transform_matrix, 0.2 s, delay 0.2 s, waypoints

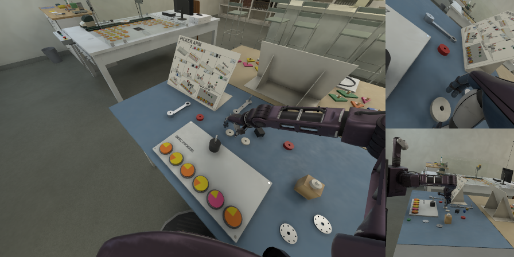R 538 -94 25, -1 0 -100, 78 63 -1, 54, tips 13 6 105, 20 73 106, 5 73 105, -8 34 56, -18 33 50. Base. Camera 126 12 511, 62 12 -78, 19 -98 0
matrix: -0.629 0.777 -0.006 0.538 0.777 0.629 -0.001 -0.094 0.003 -0.006 -1.000 0.025; gripper: 0.054; thumb: 0.013 0.006 0.105; index: 0.020 0.073 0.106; middle: 0.005 0.073 0.105; ring: -0.008 0.034 0.056; little: -0.018 0.033 0.050
base: 0.000 0.000 0.000

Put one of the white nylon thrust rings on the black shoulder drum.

matrix: -0.629 0.778 0.005 0.538 0.778 0.629 -0.001 -0.094 -0.004 0.003 -1.000 0.011; gripper: 0.040; thumb: 0.013 0.014 0.105; index: 0.020 0.066 0.106; middle: 0.005 0.064 0.105; ring: -0.009 0.033 0.055; little: -0.017 0.033 0.050
base: 0.000 0.000 0.001
